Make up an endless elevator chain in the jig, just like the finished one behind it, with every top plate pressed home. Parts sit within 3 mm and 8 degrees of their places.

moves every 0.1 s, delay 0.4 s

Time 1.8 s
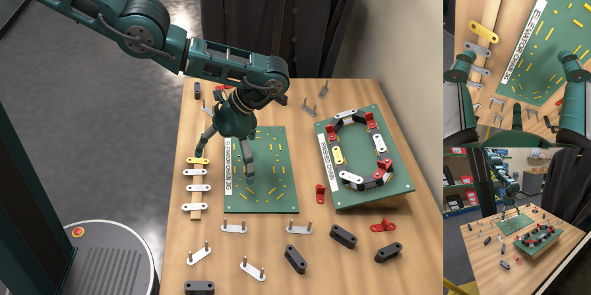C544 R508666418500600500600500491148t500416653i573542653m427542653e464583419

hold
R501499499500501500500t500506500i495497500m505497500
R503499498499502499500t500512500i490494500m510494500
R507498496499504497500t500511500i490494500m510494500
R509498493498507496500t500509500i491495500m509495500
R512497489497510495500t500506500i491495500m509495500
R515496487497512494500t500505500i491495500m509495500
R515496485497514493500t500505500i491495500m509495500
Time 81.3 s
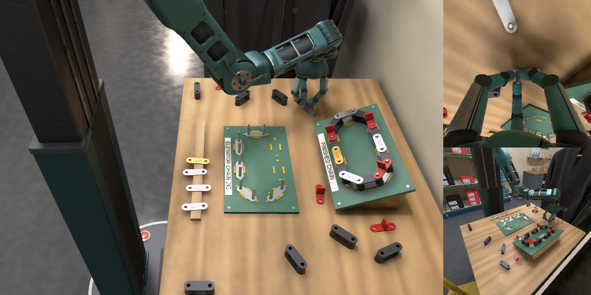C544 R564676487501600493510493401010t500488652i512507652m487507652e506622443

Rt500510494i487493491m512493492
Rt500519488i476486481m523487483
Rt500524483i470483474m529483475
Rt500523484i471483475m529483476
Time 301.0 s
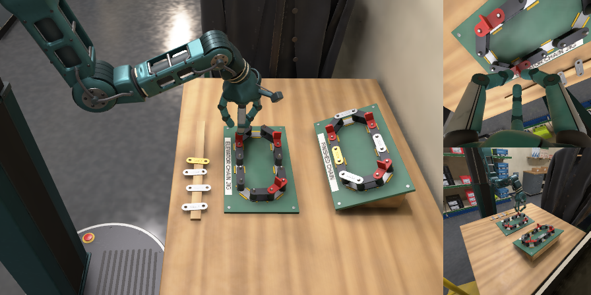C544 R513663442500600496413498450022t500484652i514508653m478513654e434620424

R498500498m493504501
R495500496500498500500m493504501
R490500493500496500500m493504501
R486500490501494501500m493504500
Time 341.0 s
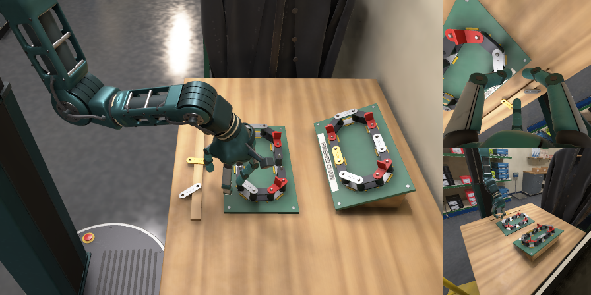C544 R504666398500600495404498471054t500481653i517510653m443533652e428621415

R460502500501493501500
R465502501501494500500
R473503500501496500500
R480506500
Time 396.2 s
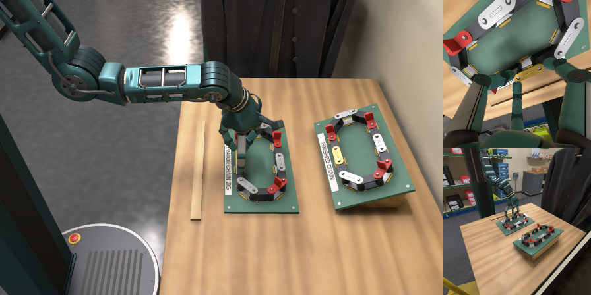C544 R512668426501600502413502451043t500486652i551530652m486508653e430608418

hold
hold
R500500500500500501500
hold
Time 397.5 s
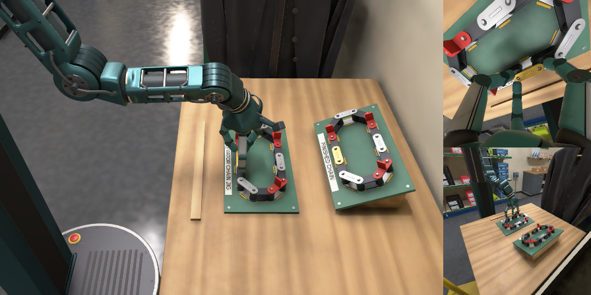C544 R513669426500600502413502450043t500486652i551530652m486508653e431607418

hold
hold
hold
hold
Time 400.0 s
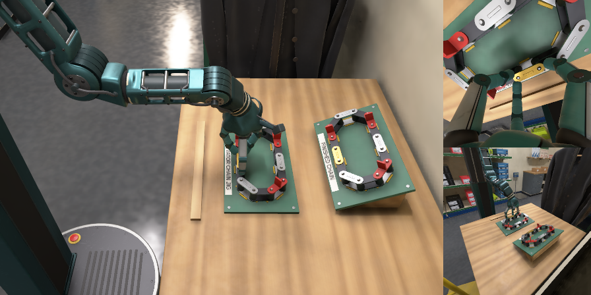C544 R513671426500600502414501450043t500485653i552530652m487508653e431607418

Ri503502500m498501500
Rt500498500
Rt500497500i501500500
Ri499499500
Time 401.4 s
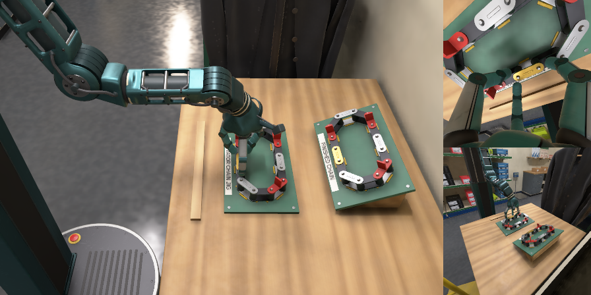C544 R513671426500600502414501450051t500479653i554531652m483510653e431607418

R499493500
hold
hold
hold
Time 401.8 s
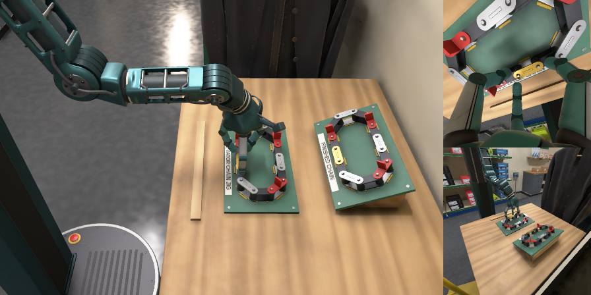C544 R513669426500600502414502450051t500479653i554531653m483510653e431607418

R501499499t500505500i496498500m505497500
R500498498
R500498498t500506500i496498500m505497500
R500499497499501500500t500506500i496498500m505497500
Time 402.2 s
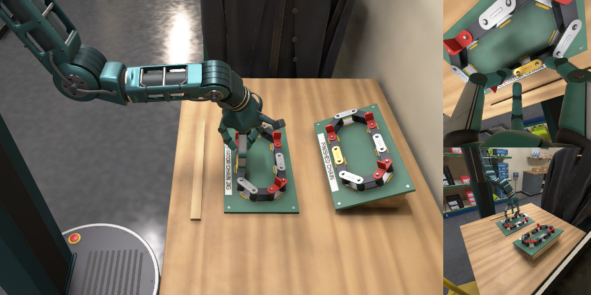C544 R512667426500600502414502450051t500480653i554531653m483510653e431607418

R500499497t500506500i496498500m505497500
R499500497t500506500i496498500m505497500
R499501496t500506500i496498500m506497499
R500501496i496498500
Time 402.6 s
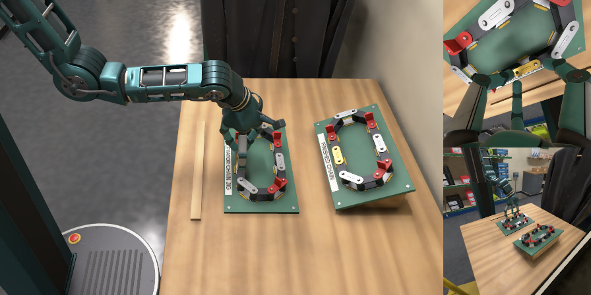C544 R512667425500600502414501450040t500486653i550529653m488507653e431607418

R500500496499500500500i496498500
R500500496t500503499i496498500
R499500496i496498500
R499500497i496497500
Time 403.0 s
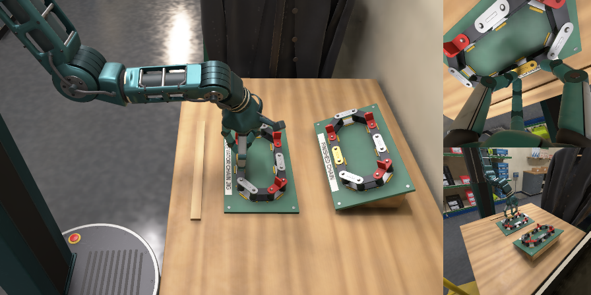C544 R512667424500600502413501451029t500492654i546526653m493504654e431608418

R500500498i496497500
R500500498i496497500
Ri496497500
Ri496497500
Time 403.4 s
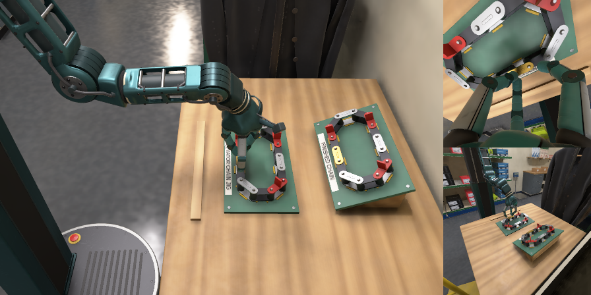C544 R512667422500600501413501450026t500493654i542524653m493504654e431608417

Ri495497500
Ri495497500
Ri495497500
Ri495497500
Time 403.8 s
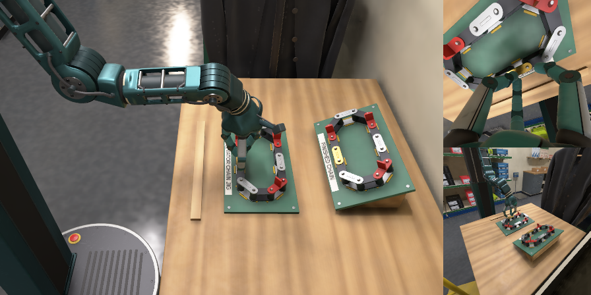C544 R512667421500600501413501450022t500493654i537521653m493504654e431608417

Ri495497500
Ri495497500
Ri495497500
Ri495497500
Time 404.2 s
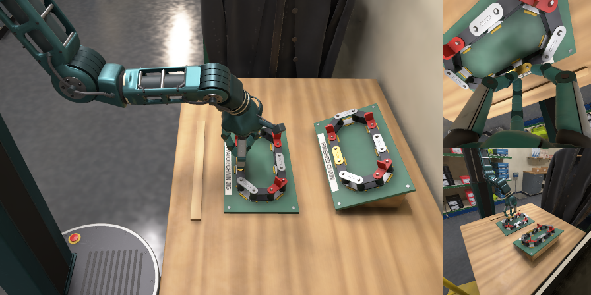C544 R512667421500600501413501450017t500493654i531518653m493504654e431608417

Ri495497500
R500500500499500500500i495497500
Ri495497500
R501501500i495497500
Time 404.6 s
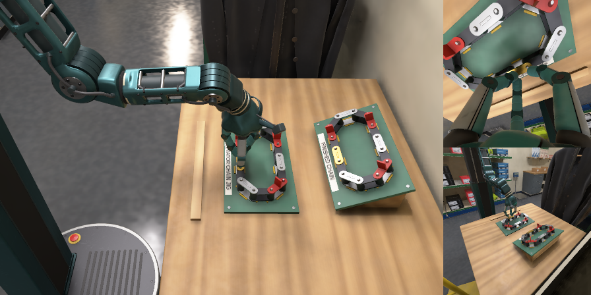C544 R512667421500600501413501450013t500493654i525514653m493504654e431608417

Ri495497500
Ri495497500
R500501500i495497500
Ri495497500
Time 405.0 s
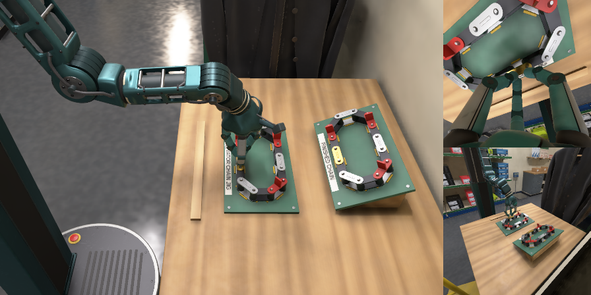C544 R512667421500600500413500450008t500493654i519511653m493504654e431608417

R500501500i495497500
Ri495497500
Ri495497500
R500501500i494497500
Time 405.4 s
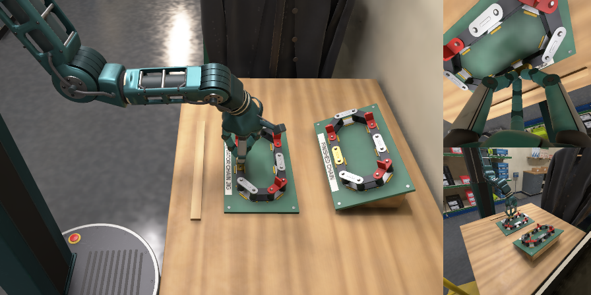C544 R512667421500600500413500450004t500493654i513508653m493504654e431607417

Rt500505498i496498498m505497497
Rt500507496i493496495m509495495
Rt500510495i491495493m512493493
Rt500513493i486492491m517490490
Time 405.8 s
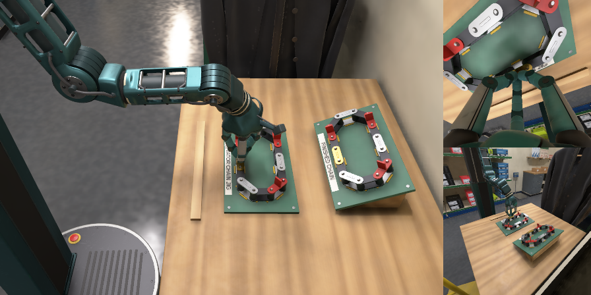C544 R512668421500600500413500450000t500493654i509505654m493504654e431607417

Rt500513492i486492490m517490489
Ri486492491
Rt500513493
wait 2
R500501500
R500502499
R500502499
R500502499
R500502499
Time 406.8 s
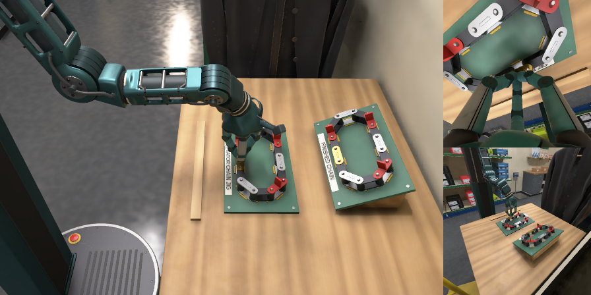C544 R512668421500600500413500450000t500494653i507504652m494503653e431607417

R500502500
R500502500
R500502500
R500502500
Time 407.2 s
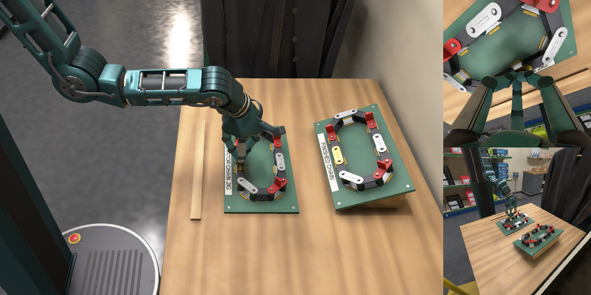C544 R512669421500600500413500450000t500494653i507504652m494503653e431607417

R500502500
R500503500
hold
R500503500499500500500
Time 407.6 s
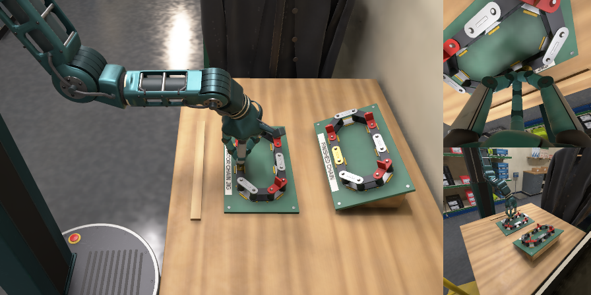C544 R512670421500600500413500450000t500494653i507504652m494503653e431607417

hold
R500503500500500500500
hold
hold
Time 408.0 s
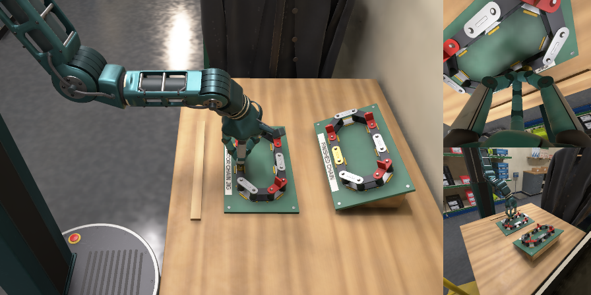C544 R512670421501600500413500450000t500494653i507504652m494503653e431607417

hold
R500501500
R500499500
R500495500
R500492500
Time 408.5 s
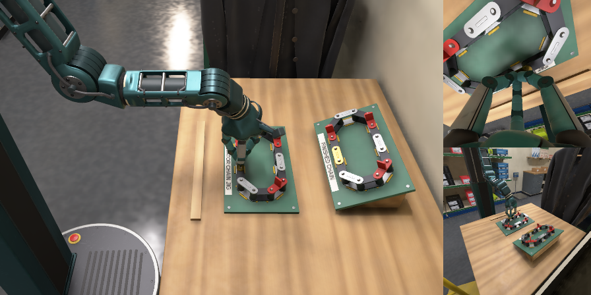C544 R512670421501600499413501450000t500494653i507504652m494503653e431607417

R499492499
R500494497500499500500
R502496490500498500500
R504498482500496500500
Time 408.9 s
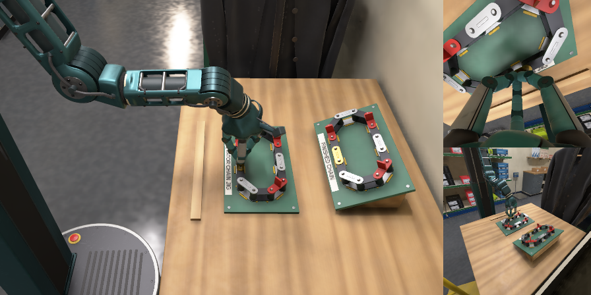C544 R512669421501600499413500450000t500494653i507504652m494503653e431608417

R505499474500492501500
R507499470501490501500
R506500471501491500500
R504501476500493500500
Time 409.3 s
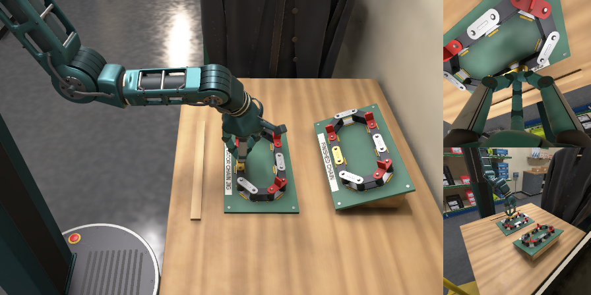C544 R512666418501600499414500449000t500494653i507504652m494503653e431607416

R503501483500495500500
R502501490500497500500
R501502494
R500503498
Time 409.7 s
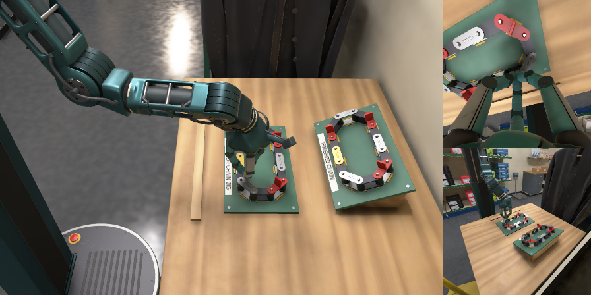C544 R515666406500600500422500438000t500494653i507504652m494503653e436605411

hold
hold
R500500500
hold
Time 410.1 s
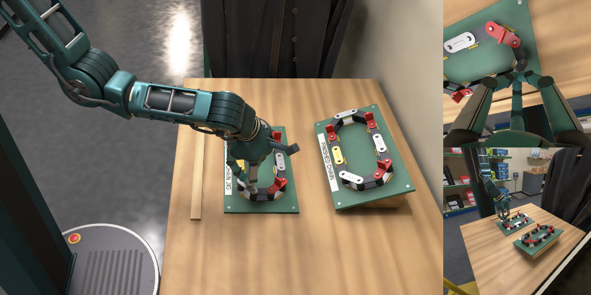C544 R515667402500600500424500435000t500494653i507504652m494503653e438603408

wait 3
R500501500
R500502499
R501503498
R501503498
R500503499
R500502500
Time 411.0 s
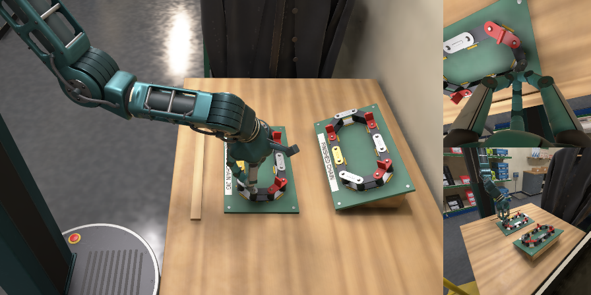C544 R515668402500600500424500435000t500494653i507504652m494503653e439603408

R500502500
R500502501
R500502501
R500503500
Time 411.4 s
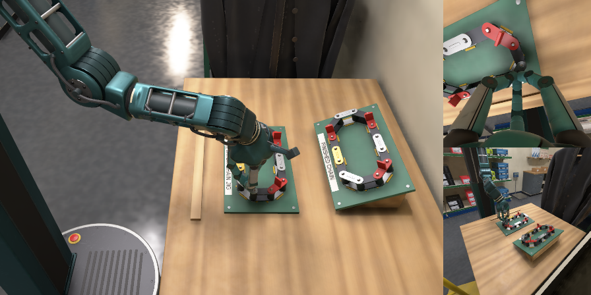C544 R516669401500600500424500435000t500494653i507504652m494503653e439603408

R500503500
R500503500
R500504500
R500505500
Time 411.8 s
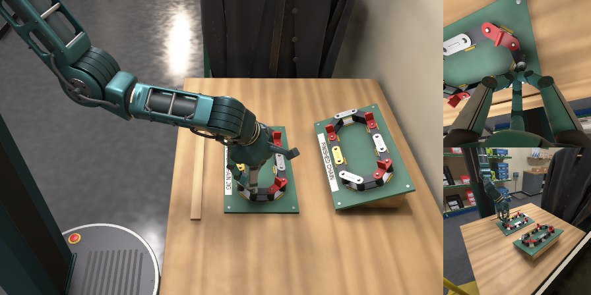C544 R516669401500600500424500435000t500494653i507504652m494503653e439603408

hold
R500505500
R500505500500499501500
hold
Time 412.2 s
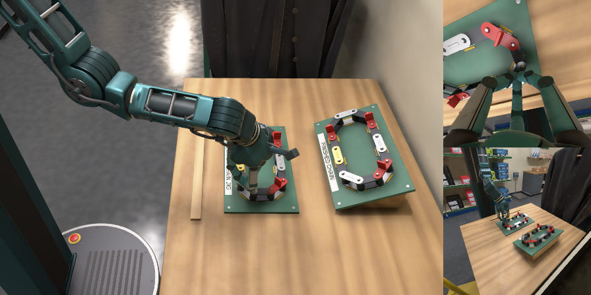C544 R515670401500600500424501435000t500494653i507504652m494503653e439602408

hold
hold
R500503500
R500501500
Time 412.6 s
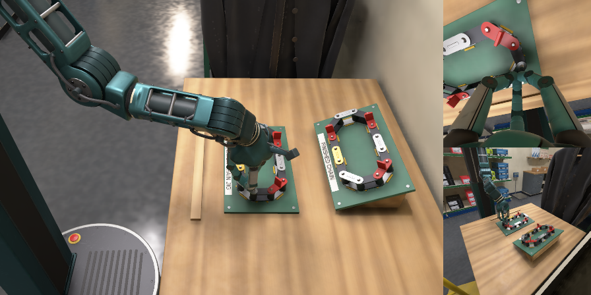C544 R515670401500600500424500435000t500494653i507504652m494503653e440602408

R500498500
R500495500
R500493500
R500493501
R505494505500501500500
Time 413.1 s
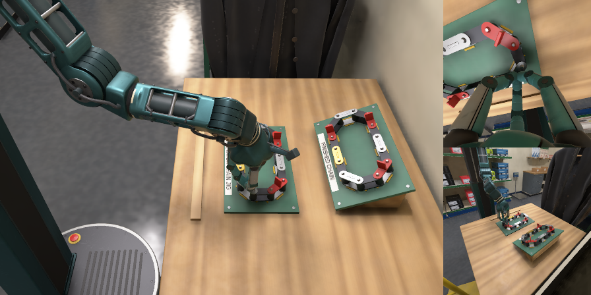C544 R515670401500600500424500434000t500494653i507504652m494503653e440602407

R510496510500503500500
R516499516500505500500
R520500520500506500500
R522500523500507500500
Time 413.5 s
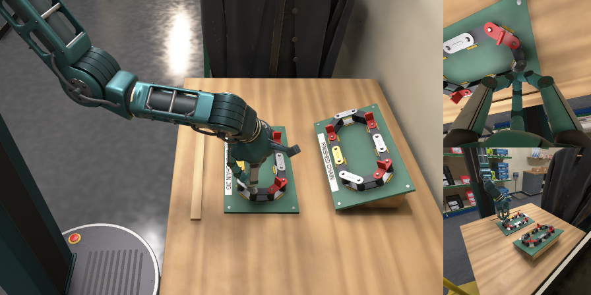C544 R516667401500600500424500434000t500494653i507504652m494503653e439603408

R523499524500509500500
R523500523500509499500
R522500521500508499500
R518500517500506500500
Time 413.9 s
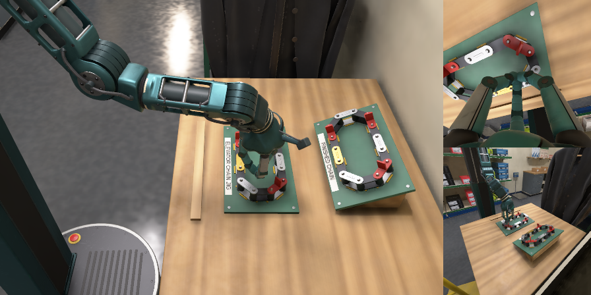C544 R523666408499600500420500441000t500494653i507504652m494503653e444600410

R514499513500503500500
R510500509500502499500
R506501506
R503503503
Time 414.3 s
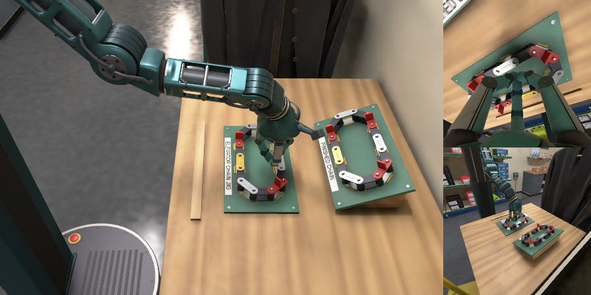C544 R533666418499600500413500451000t500494653i507504652m494503653e453594414

R502503501
hold
R500501500
hold
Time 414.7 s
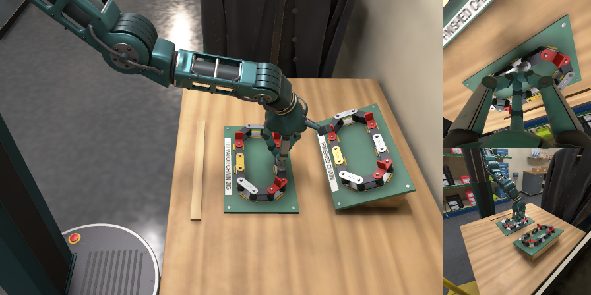C544 R537667421500600500412500453000t500494653i507504652m494503653e458590416

hold
hold
hold
hold
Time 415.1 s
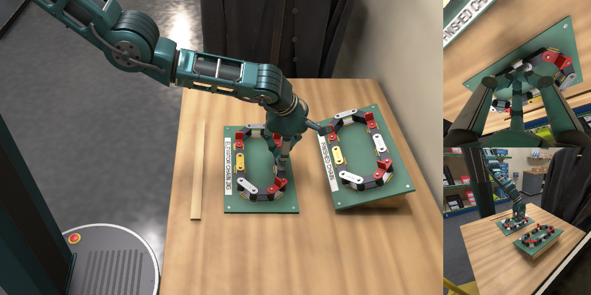C544 R537668421500600500412500453000t500494653i507504652m494503653e459589416

hold
R500502499
R501503499
R501503499
R500503499
R500503500
R500502500
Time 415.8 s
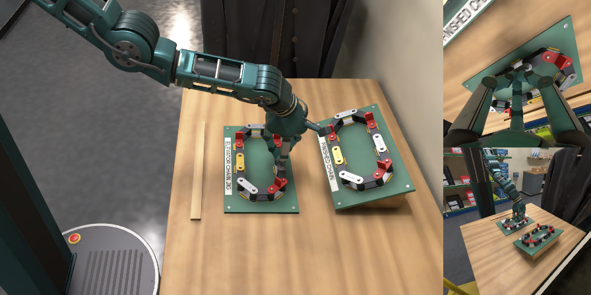C544 R537668421500600500412500453000t500494653i507504652m494503653e459589416

hold
R499502500
hold
R500503500
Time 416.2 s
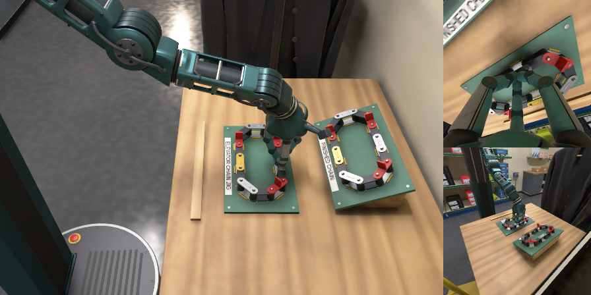C544 R537669421500600500412500453000t500494653i507504652m494503653e460587416

R500504500
R499504500
hold
hold
hold
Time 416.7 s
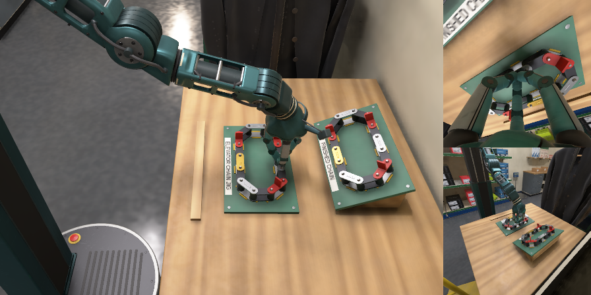C544 R537670421500600500412500453000t500494653i507504652m494503653e461587416

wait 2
R499502500
R499499500
R500496500
R500493500
R499492500
R499491500
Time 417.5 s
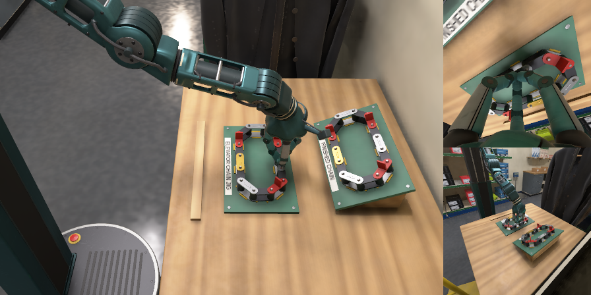C544 R537670421500600500412500453000t500494653i507504652m494503653e461587416

R500487500
R500484502
R496488512500498500500
R490494524500496500500
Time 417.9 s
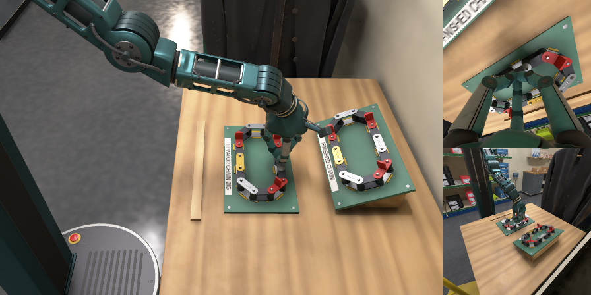C544 R537668421500600500412500453000t500494653i507504652m494503653e459589416

R487498533500493500500
R486499535499491501500
R485500536500490501500
R486500535500490500500
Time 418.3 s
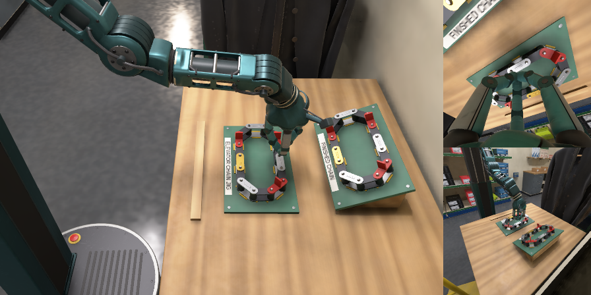C544 R536662423500600501412500452000t500494653i507504652m494503653e456592417

R487501533500490500500
R488501531500491500500
R490502527501494500500
R492502522501496500500
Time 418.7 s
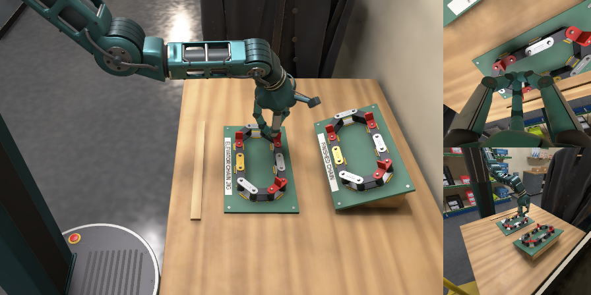C544 R531661438500600500419500442000t500494653i507504652m494503653e451596423

R496506513
R499510504
R500511500
R500509499
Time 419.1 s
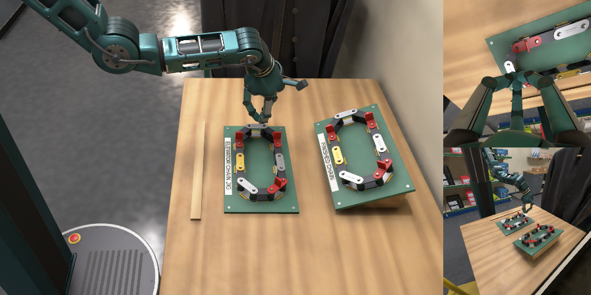C544 R526662451500600500426500432000t500494653i507504652m494503653e448597428

R500507500500500500500
R499505500
hold
R500501500
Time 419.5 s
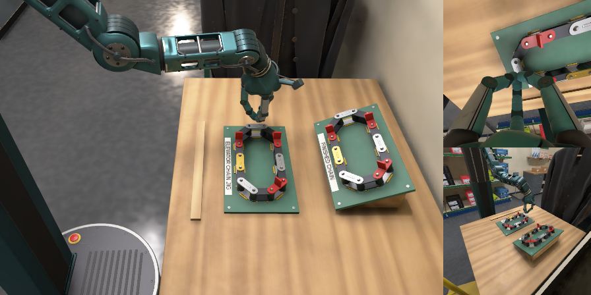C544 R525665454500600500428500431000t500494653i507504652m494503653e448597429

hold
hold
hold
hold
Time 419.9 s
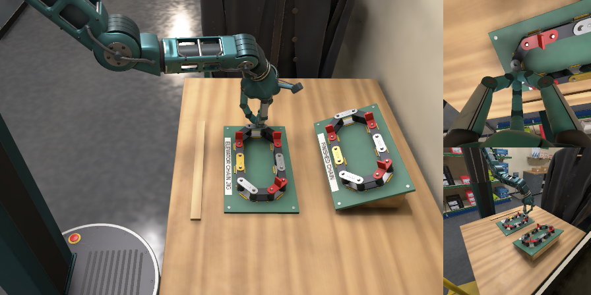C544 R525668454500600500428500431000t500494653i507504652m494503653e448597429

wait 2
R499501499
R499503499
R499504499
R500504499
R500503499
R500502499
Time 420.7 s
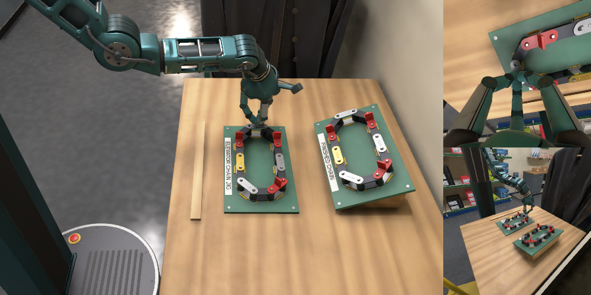C544 R525668454500600500428500431000t500494653i507504652m494503653e448597429

R500503500
hold
R499503500
R500504500
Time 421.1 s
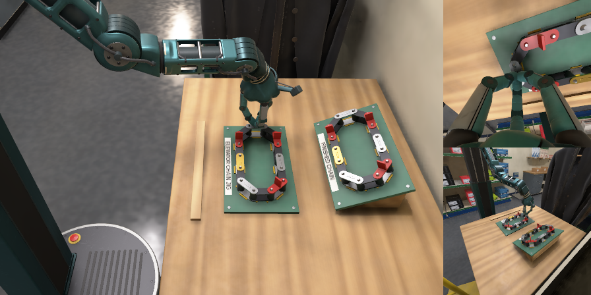C544 R524669454500600500428500431000t500494653i507504652m494503653e449597429

R500505500
R500505499
hold
hold
